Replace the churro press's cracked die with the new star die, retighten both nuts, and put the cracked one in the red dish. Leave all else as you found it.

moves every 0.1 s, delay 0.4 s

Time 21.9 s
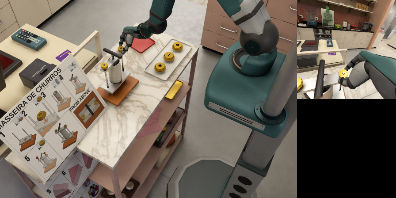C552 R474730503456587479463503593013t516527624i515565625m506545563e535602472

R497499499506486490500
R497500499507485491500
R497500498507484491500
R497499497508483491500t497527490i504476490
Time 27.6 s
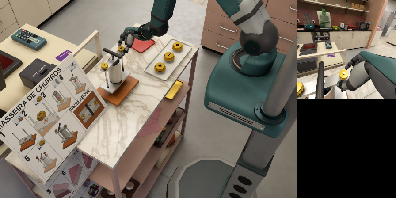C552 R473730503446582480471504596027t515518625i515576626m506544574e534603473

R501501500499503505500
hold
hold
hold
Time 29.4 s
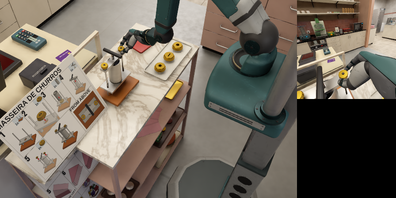C552 R474730503432572483480504598015t515524624i515564626m506544573e531607475

Rt502515496i503483494m500500497
R500500500500499499500i503484495m500500497
R499500500501498497500t501512497i502486496m500500497
R499499500501497495500m500500497
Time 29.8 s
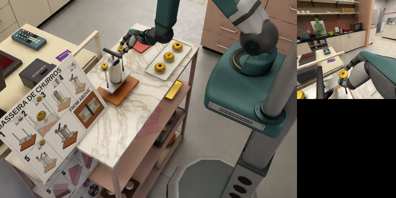C552 R474730503432572483480504598014t515525624i515565626m507544569e531607475

R499499500502496493500
R499499500502495493500m500501498
R499499499502495492500
R498499499502494492500
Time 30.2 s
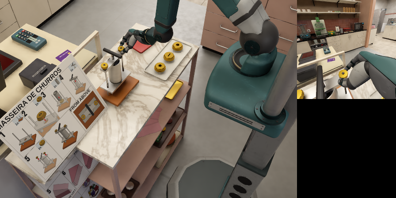C552 R474730503435574483478504598014t515525624i515565626m507544565e532606475

R498499499503493491500
R498499499503492490500
R497499499503491490500
R497499499504490490500t501515496i503484495
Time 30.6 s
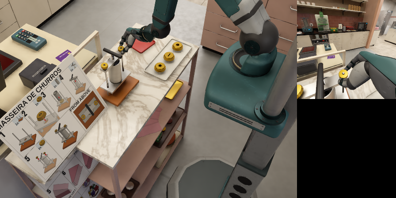C552 R474730503444581481472504596015t515525624i515565625m507545563e533604473

R498499499505489490500t501518495i503481493
R497499499505488490500t502521494i504478492
R498499499505488490500t500513497i502485495m500500499
R498498499506487490500t500514496i503485495
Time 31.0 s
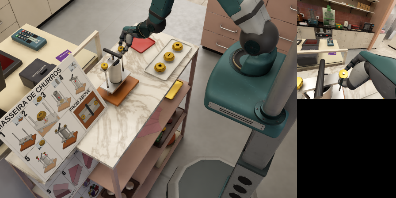C552 R473730503458588479462504592015t515525624i515565625m507545563e535602472

R498498498507485491500t500511497i502487496
R498499498507484491500t500514496i503484495
R498499498507484491500t500517496i503482494
R499499498508484491500t500520494i503479492m500500501
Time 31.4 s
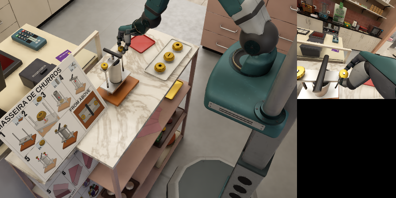C552 R473730503474594480447504585013t516526624i515564625m507545562e535600471

R499499498508483492500t500522493i503476491
R499499497508483493500t501524492i504473489
R499499497509483494500t501526491i505472488
R500500497509484495500
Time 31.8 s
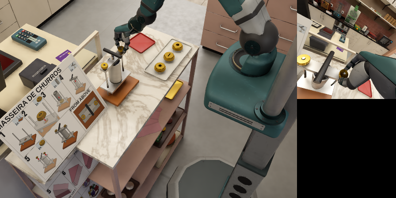C552 R473730503491599486430504572013t516526624i516564625m507545562e535600470

R500500497508485495500
R500500497508485495500
R500500497508486496500
R500500498508487497500
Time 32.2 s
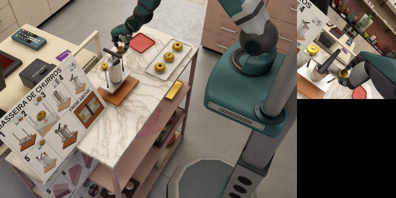C552 R473730503502600498415503553012t516527624i515564625m507545563e535599469

R500500498507488497500
R501500498506490498500
R501500498506491498500t500522493i505475490
R501500498504493499500t500525491i505472488
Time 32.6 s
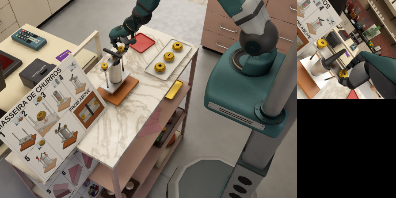C552 R473730503507599511407503536012t516527624i515564625m507545563e534599468

hold
Ri498474489
R501500500500500500500t505525492
hold
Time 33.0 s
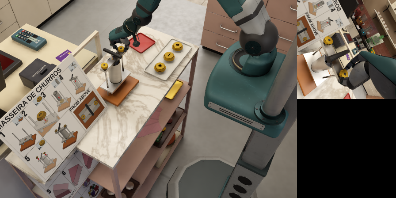C552 R473730502508597521403504522012t515527624i520564625m507545563e534599467

hold
Rt505522492i490478490
Rt504510497i488489495m500499505
Rt504495500i488504499m499501507
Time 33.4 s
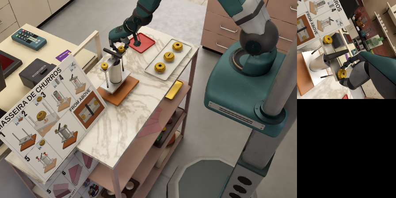C552 R472729504507597523402502521011t513528624i529562626m507545563e534599467

Rt505490501i492512500m499499510
Rt505489501i496512500
Rt503492501i496511500
Rt501497500i498504500
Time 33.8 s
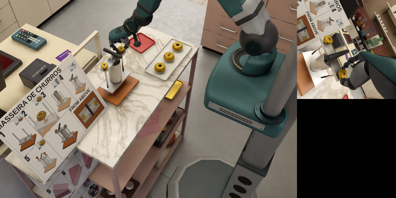C552 R472730503507597522402502521011t510528623i522564625m507544565e534599467

R500500501i499500500
R500500501499502500500t499501500i500498500
R501500501497505501500
R501499501495508501500
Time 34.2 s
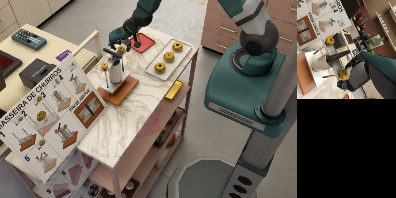C552 R473730502508597522402503521028t516517624i515577625m506543574e534599467

R500499502493510502500
R500499502493511502500
R500500501493512503500
R500500501492513503500
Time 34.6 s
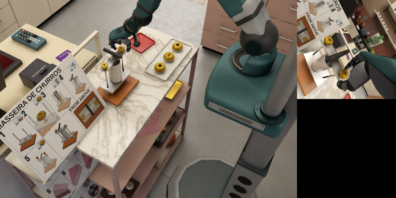C552 R473730502508598519403503525027t515518624i515576625m506543574e534599467

R501500502492514504500
R501500502492515505500
R501501502491516505500
R501501502491516506500
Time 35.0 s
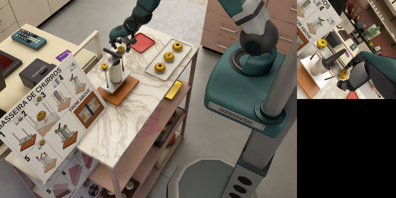C552 R473730502507599507408503540027t515518624i515576625m506543574e535599468

R502500502492517507500
R503500502492517507500
R503500501492516508500
R503501501492516508500
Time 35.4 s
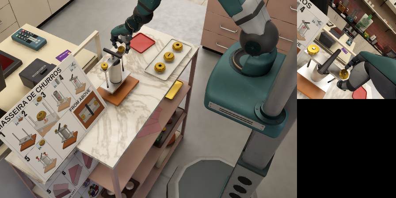C552 R473730503500600494419504558027t515518624i515576625m506543574e535599469

R502501501493516509500
R502501501493515510500
R503501501494514510500
R503500501494513510500
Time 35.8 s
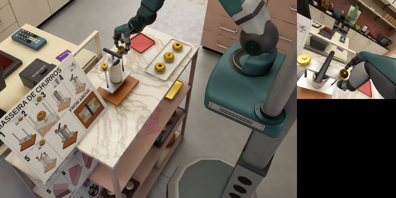C552 R473730503487598484434503575027t515518624i515576625m506543574e535599470

R503500500495512510500
R502500500495511510500
R503501500496510510500
R502501500496509510500
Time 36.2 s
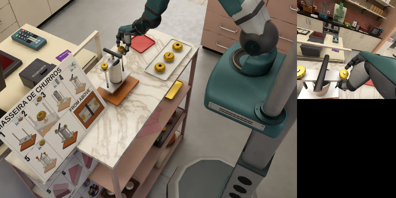C552 R473730503470593479451503587027t515518624i515576625m506543574e535600471

R502502500496508509500
R502501500497507509500
R502501500498507509500
R502501500498506508500
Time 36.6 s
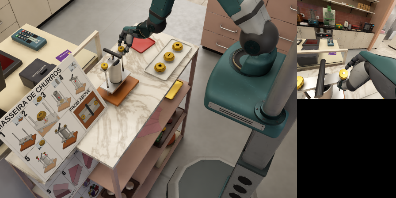C552 R474730503454586479464503593027t515518624i515576625m506543574e535601472

R501501500498505507500
R500501500498504507500
R501501499498504507500
R501501499499503505500
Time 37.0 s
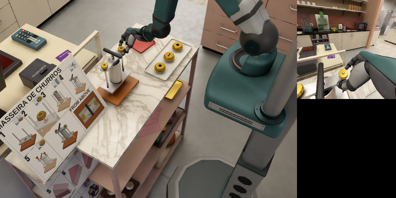C552 R474730503441579481474504596027t515518624i515576625m506543574e533604473

hold
hold
hold
Rt500505500i500495500
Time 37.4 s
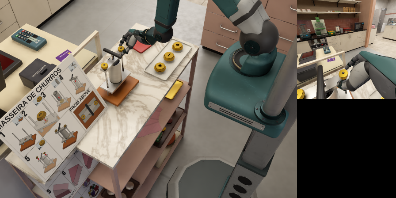C552 R474730503433572483479504598027t515518624i515576625m506543574e532606474

hold
hold
Rt500504500i500495500
Rt500504500
Rt500504500i500495500
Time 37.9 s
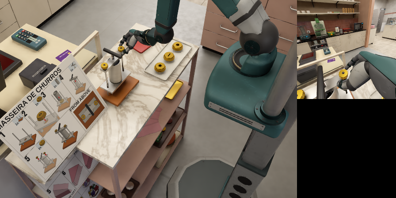C552 R474730503432572483480504598024t515520624i515574625m506543574e531607475

Rt500504500i500495500
Rt500504500i500495500
Rt500501500i500499500
Rt500510497i501490497m500500499
Rt502521493i503480493m501500497
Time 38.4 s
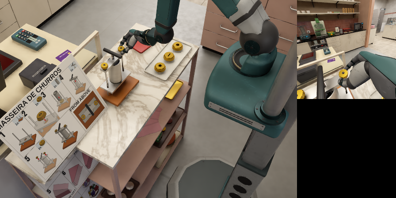C552 R474730503432572483480504598016t515525624i515568625m506543574e531607475

Rt502529490i504473489
Rt502527490m500500497
Rt503528490i505473489m500500497
Rm500500497
Rm500500497
hold
R499499500500499499500m500500497
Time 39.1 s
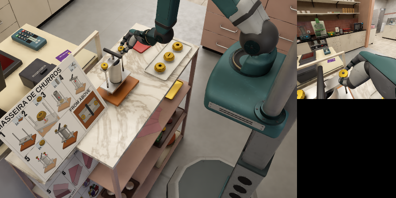C552 R474730503432572483480504598011t515528624i515565625m507543571e531607475

R499499500500498497500
R499499500501497495500
R498498500501496493500m500501498
R498498500502495493500
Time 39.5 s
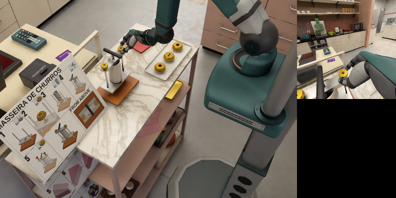C552 R474730503432572483480504598011t516528624i516565625m507544567e531607475

R498498500502494492500
R498498500502494492500
R498498500503493491500
R497498500503492491500
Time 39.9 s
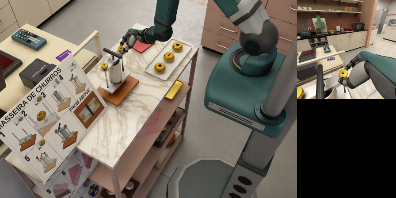C552 R474730503438576482477504597012t516528624i516565625m507544565e532605474

R497498500503491490500
R497498500504490490500
R497499499505489490500
R497499499505488490500
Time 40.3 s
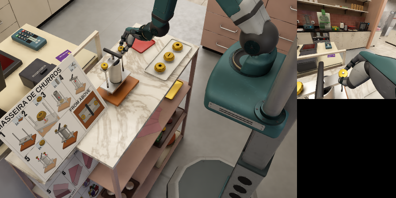C552 R474730503448583480469503595012t516528624i516565625m507545564e534603473

R497499499505487490500
R497499499506486490500
R497499499506485490500
R497499498507485490500
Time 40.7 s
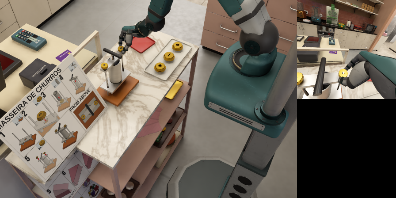C552 R474730503463591479457503590012t517528624i516565625m507545564e535601472

R497499498507484491500
R498499498508484492500
R498499498508483492500
R498499498508483493500
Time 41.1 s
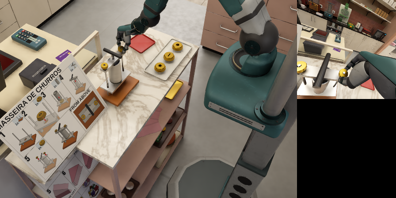C552 R473730503481596482441503580011t516528624i516564625m507545564e536600470

R499500497509483493500
R499500497509484494500
R499500497508485495500
R499500498508485495500t501527490m500501499
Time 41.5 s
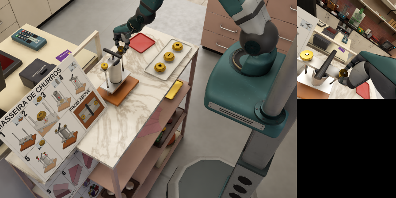C552 R473730503496599490424503565011t516528624i516565625m507545564e535599470

R500500498508486496500
R500500498508487497500
R500500498507488498500
R500500498507490498500
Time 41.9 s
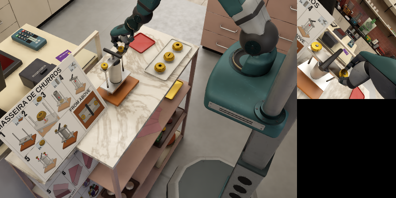C552 R473730503505600502412503547011t516528624i516565625m507545564e535599468

R500500498506491498500
R500500499504494499500
R500500500502497499500
hold
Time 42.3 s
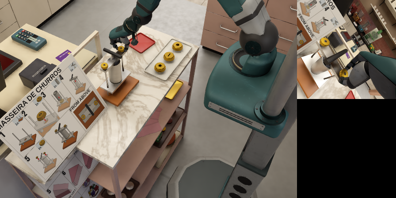C552 R473730502508599515405503530012t515528624i516565625m507546563e534599468

hold
Rt502521493i503480493
Rt501507498i501493498
Rt500499500i500501500
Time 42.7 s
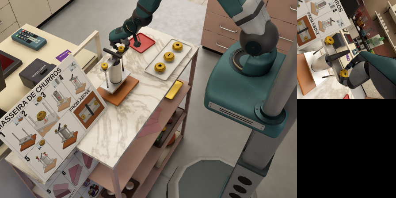C552 R473730502508597522402503521012t515528624i516565625m507546563e534599467

Rt500497500i500503500
Rt500495500i500505500
Rt500490500i500510500m500499505
Rt500492500m500498507
Rt500495500i499505500m500498507
Rt500499500m500499507
hold
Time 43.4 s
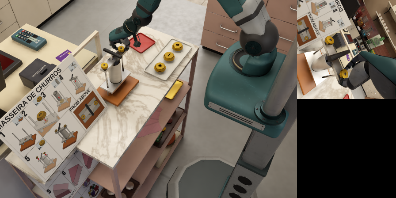C552 R473730502508597522402504521017t515525624i516568625m507546563e534599467

Rt501501500i500499500
R500499500498503501500
R500499500496506501500m500500501
R501500501494509502500
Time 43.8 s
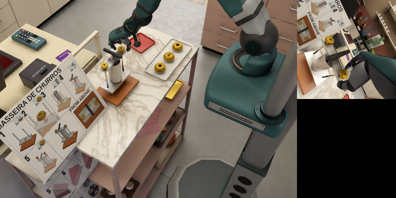C552 R473730502508597522402504521027t514518624i515576625m507543571e534599467

R501500502493510502500
R500500502493512502500
R500499502492513503500
R500500502492514504500
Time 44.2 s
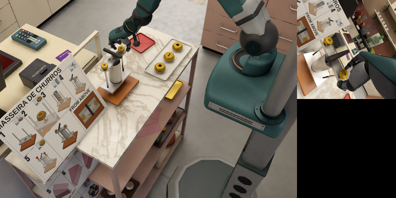C552 R473729502508598519403503525026t515518624i515575625m507543574e534599467

R501500502492515504500
R502500502491515505500
R502500502491516506500
R502500502492516506500
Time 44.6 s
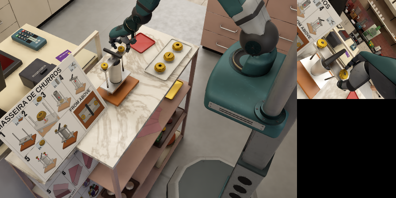C552 R473729503507599507408504540026t515518624i515575625m507543574e535599468

R502500502492517507500
R502500501492517508500
R502501501492517508500
R503501501493516509500
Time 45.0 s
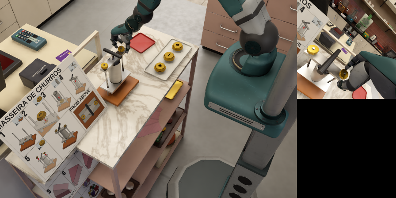C552 R473729503500600494419503558026t515518624i515575625m507543574e535599469

R503501501493515509500
R503501501494514509500
R502501501494514510500
R503501500494513510500
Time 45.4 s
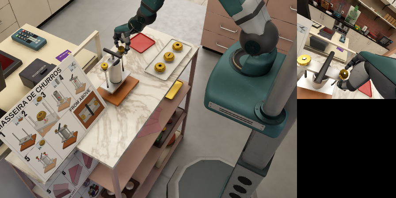C552 R473729503487598484434504575026t515518624i515575625m507543574e536599470

R503501500495512510500
R502500500496510510500
R502501500496510510500
R502501500496509510500
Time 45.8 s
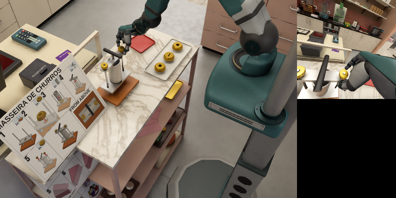C552 R473730503470593479451503587026t515518624i515575625m507543574e536600471

R502501500497508509500
R501501500497507509500
R501501500498506508500
R502501500498505508500
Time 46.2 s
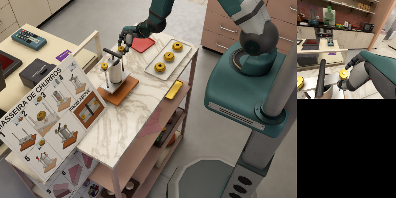C552 R474729503454586479464504593026t515518624i515575625m507543574e535601472

R502501500498505507500
R501501499498504507500
R501501499499503506500
hold
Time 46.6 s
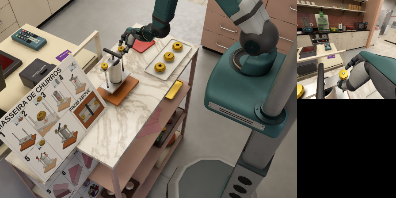C552 R474730503442579481474504596026t515518624i515575625m507543574e533604473

hold
hold
Rt500505500i500496500
hold
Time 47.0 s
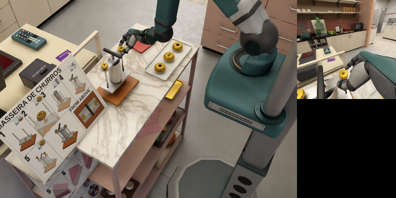C552 R474730503433572483479504598026t515518624i515575625m507543574e532606475

Ri500496500
Rt500504500i500496500
Ri500496500
Rt500504500i500496500
Rt500504500i500496500
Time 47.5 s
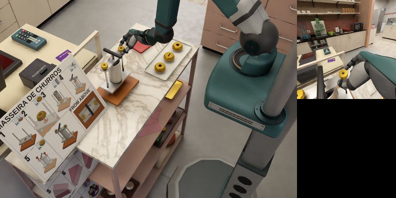C552 R474730503433572483480504598020t515523624i515572625m507543574e531607475

Rt500499500i500496500
Rt500505499i501495499
Rt501516496i502485496m500500497
Rt502526491i504476491
Rt503528490i504474490m500500497
Rt503528490i504473489m500500497
R500499500500500499500t503523493i503477492m500500497
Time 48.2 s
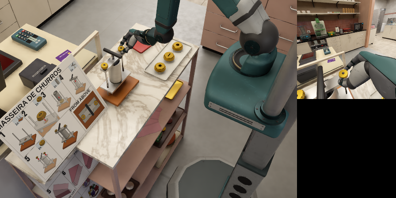C552 R474730503433572483480504598014t515525624i515567625m507543574e531607475

R500500500501498497500t503520494i503480493m500500497
R500500501501497494500t503518495i503482495m500500497
R499499501502495493500t502511497i501489497m500500497
R499499501503494492500t500505499i500495499m500500497
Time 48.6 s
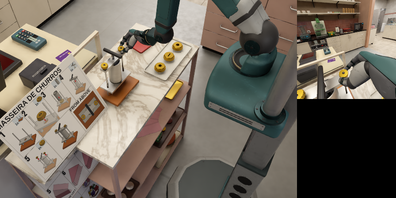C552 R474730503433572483479503598011t514528624i515566625m507543570e531607475

R499499501503493491500m500500497
R498499501503492490500m500501498
R498499500504491490500m500501500
R498499500504490490500
